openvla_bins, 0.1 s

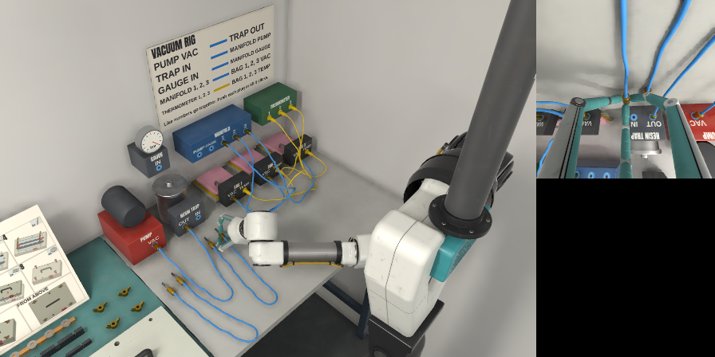R -141 176 1458, -43 18 88, -90 -11 -42, 12, tips 0 -12 199, 12 8 200, -9 5 199. Base. Camera 1101, 0 -77 -64

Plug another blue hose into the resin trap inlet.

128 128 128 128 128 128 0 128 128 128 128 128 128 128 128 128 128 128 128
